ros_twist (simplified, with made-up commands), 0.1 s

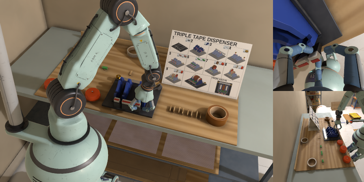R 259 -202 58, -1 21 -98, -92 -40 -7, 33, tips 0 -24 132, 21 12 132, -21 12 132. Base. Camera -612 -445 1035, 69 21 -69, 32 -95 3

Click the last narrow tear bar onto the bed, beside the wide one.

twist: {linear: {x: 0.000, y: 0.000, z: 0.000}, angular: {x: -0.13, y: -0.01, z: -0.12}}
gripper: {position: 0.032}
thumb: {thumb_x: 0.000, thumb_y: 0.000, thumb_z: 0.000}
index: {index_x: 0.000, index_y: 0.000, index_z: 0.000}
middle: {middle_x: 0.000, middle_y: 0.000, middle_z: 0.000}
cmd_vel: {linear: {x: 0.000, y: 0.000}, angular: {z: 0.00}}
